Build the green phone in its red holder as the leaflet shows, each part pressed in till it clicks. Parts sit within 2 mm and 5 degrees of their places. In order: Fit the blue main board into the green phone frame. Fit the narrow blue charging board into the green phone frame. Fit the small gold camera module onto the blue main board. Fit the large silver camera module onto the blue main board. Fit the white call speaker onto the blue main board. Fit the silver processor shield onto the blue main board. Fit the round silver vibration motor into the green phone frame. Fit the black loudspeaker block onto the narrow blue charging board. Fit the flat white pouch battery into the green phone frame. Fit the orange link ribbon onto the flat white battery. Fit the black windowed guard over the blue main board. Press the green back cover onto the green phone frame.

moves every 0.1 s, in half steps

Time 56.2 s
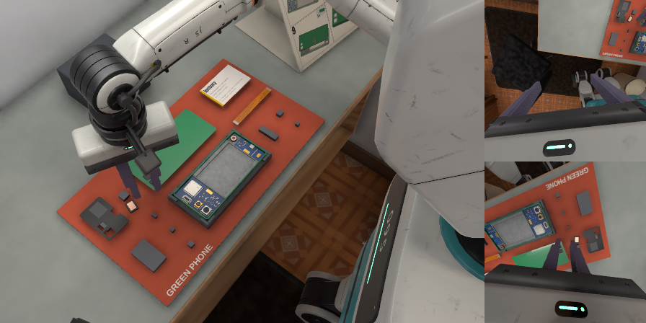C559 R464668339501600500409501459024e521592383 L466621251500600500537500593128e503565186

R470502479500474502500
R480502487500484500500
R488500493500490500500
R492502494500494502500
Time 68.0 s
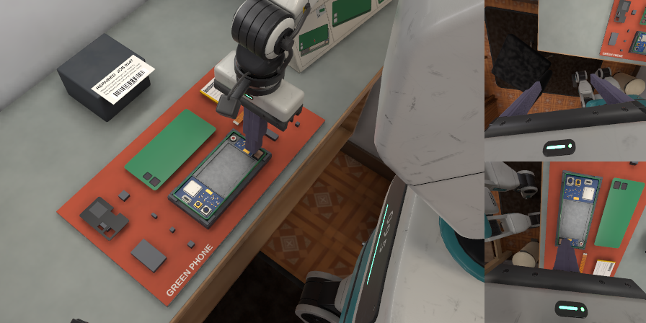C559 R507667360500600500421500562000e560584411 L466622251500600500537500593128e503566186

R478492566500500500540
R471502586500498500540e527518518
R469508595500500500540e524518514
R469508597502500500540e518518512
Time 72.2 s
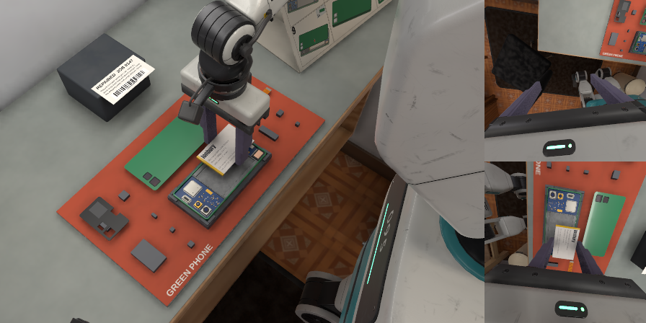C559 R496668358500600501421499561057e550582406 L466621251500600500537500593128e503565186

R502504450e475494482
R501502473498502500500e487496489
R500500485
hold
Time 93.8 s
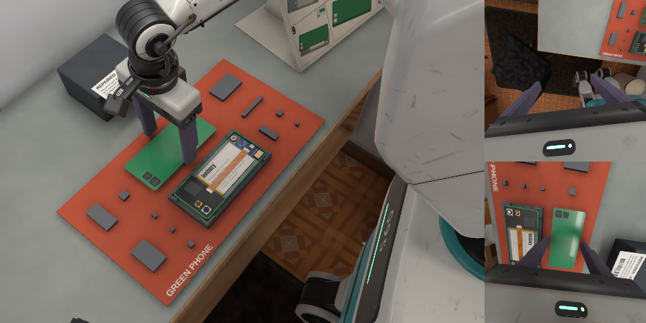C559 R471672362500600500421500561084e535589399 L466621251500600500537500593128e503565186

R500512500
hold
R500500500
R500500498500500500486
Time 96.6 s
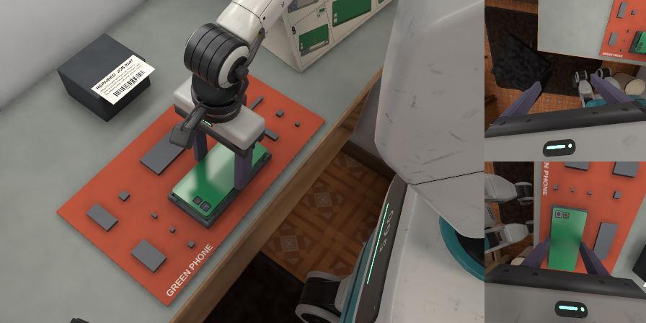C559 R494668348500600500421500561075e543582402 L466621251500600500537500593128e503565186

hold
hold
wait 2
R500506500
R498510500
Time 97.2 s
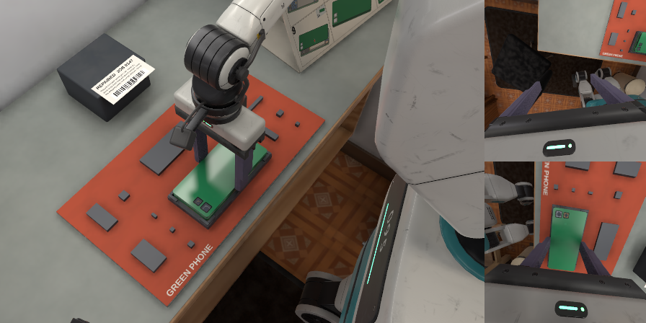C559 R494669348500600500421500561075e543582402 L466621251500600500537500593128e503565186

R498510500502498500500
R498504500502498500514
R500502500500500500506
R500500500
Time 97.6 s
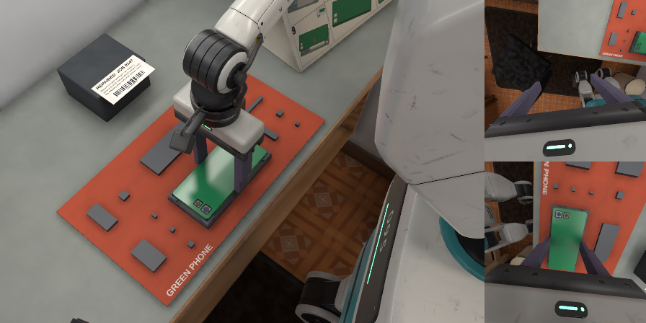C559 R494670348500600500421500561075e542583401 L466621251500600500537500593128e503565186

Re501492498
hold
hold
R500500500
R500496500
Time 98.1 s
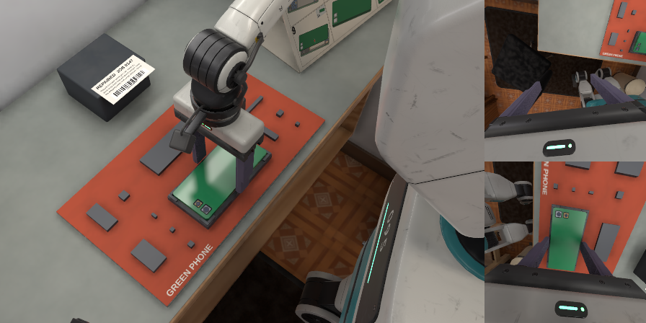C559 R494670348500600500421500561081e542582401 L466622251500600500537500593128e503565186

R500494500500500500460
R500496500500500500460
R500498500500500500460
R500500500500500500460
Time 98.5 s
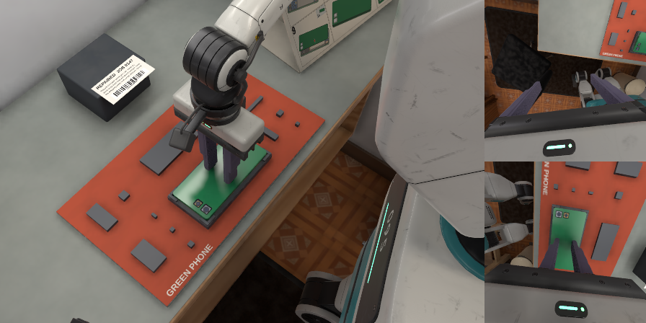C559 R494669348500600500421500561021e543581401 L466622251500600500537500593128e503565186

R500500500
hold
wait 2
R500502500
R500508502
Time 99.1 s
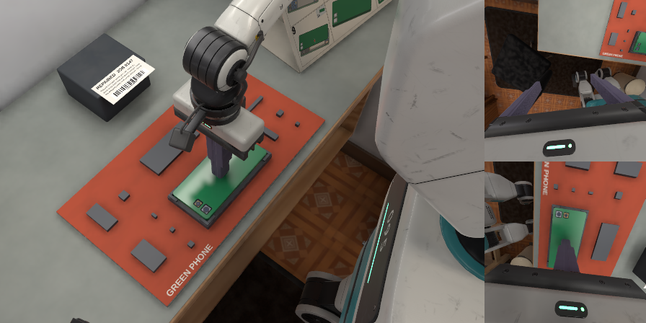C559 R494669348500600500421500561000e543581401 L466621251500600500537500593128e503565186

R500512502
R500512500
R500512500
R500514500
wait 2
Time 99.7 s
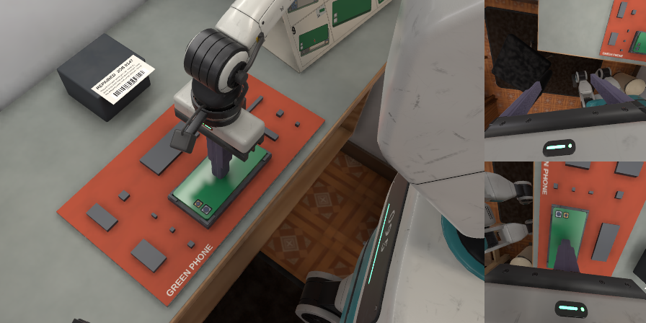C559 R494670348500600500421500561000e543582401 L466621251500600500537500593128e503565186

R500498500
R500484500500500500540
R501464498500500500540
R507452496500500500540
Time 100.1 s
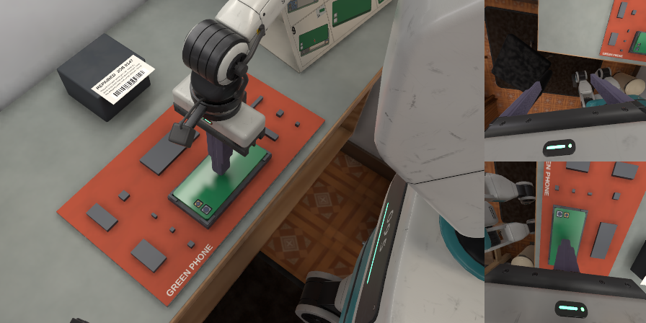C559 R494665348500600500421500561000e543580401 L466621251500600500537500593128e503565186

R515440488500500500540
R526430479500500500540
R531426476500500500540e524462490
R531430477500500500540e524464488
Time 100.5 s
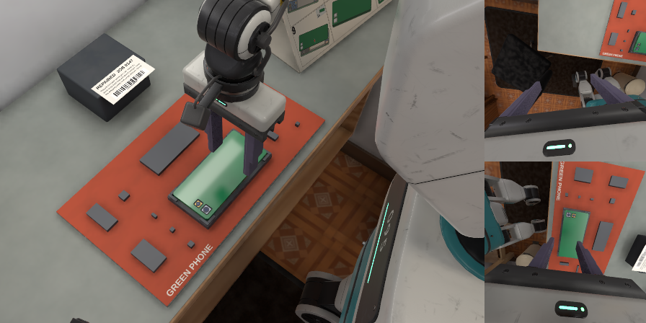C559 R500650344499600500421499561067e548574400 L466621251500600500537500593128e503565186

R524446481500500500540e516474490
R515464488500500498540e508484492
R507482494500498498531
R501494498
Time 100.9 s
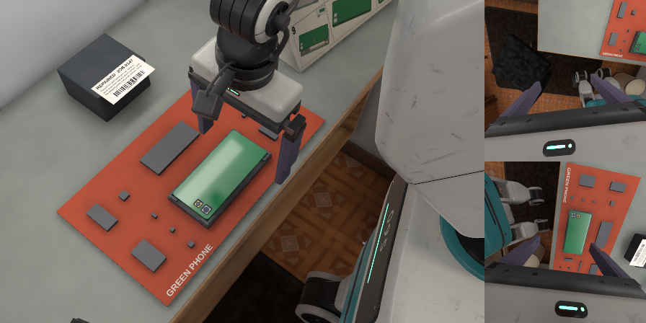C559 R503643341500600500420500560128e551570399 L466622251500600500537500593128e503565186

R500500500500500500500
hold
hold
hold
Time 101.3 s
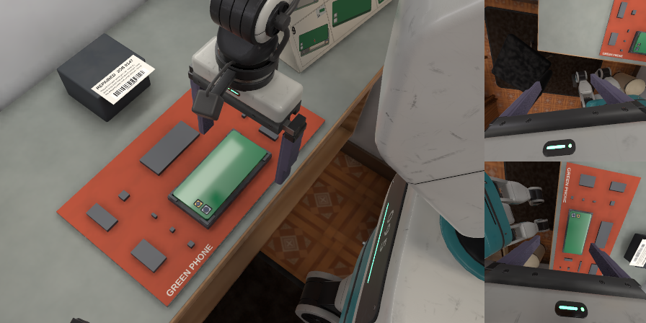C559 R503643341500600500420500560128e551570398 L466621251500600500537500593128e503565186

hold
hold
hold
hold
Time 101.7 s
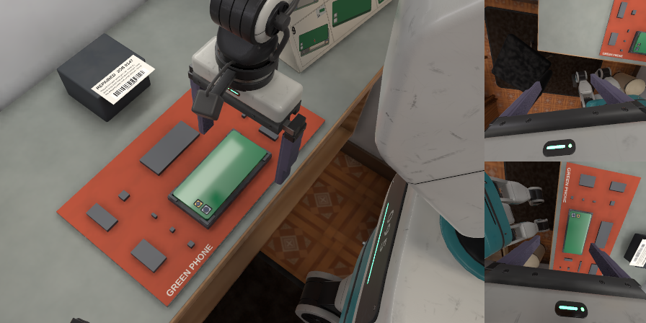C559 R503643341500600500420500560128e551570399 L466621251500600500537500593128e503565186

done
